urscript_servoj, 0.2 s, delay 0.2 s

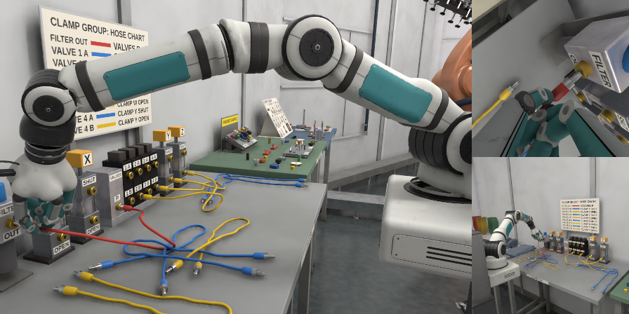R joints -37 56 50 -22 59 128, 733 405 133, 40 -10 -91, 10 -98 15, 16, tips 0 -8 148, -20 7 93, 16 22 147, -7 11 149, 12 4 124. Torso joints 670. Base. Camera 159 806 393, 40 -89 -22, -91 -42 1
servoj([-0.6430, 0.9792, 0.8801, -0.3789, 1.0375, 2.2326])
rq_move(229)
set_thumb([0.000, -0.008, 0.148])
set_index([-0.020, 0.007, 0.093])
set_middle([0.016, 0.022, 0.147])
set_ring([-0.007, 0.011, 0.149])
set_little([0.012, 0.004, 0.124])
set_torso([0.670])
set_base([0.000, 0.000, 0.0000])

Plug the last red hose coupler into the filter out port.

servoj([-0.6393, 0.9924, 0.8604, -0.3774, 1.0410, 2.2276])
rq_move(254)
set_thumb([0.000, -0.006, 0.146])
set_index([-0.020, 0.007, 0.094])
set_middle([0.016, 0.021, 0.146])
set_ring([-0.004, 0.005, 0.145])
set_little([0.013, 0.004, 0.124])
